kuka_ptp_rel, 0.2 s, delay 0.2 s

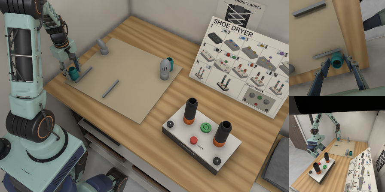R joints -11 26 23 119 -17 37 -38, 386 216 850, 0 0 -100, -99 10 0, 55. Torso joints 305. Base. Camera -115 -528 1746, 49 33 -81, 52 -86 -4

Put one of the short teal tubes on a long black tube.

PTP_REL {A1 0.04, A2 -0.01, A3 0.00, A4 0.13, A5 0.01, A6 -0.06, A7 -0.02}
GRIP(29.9)
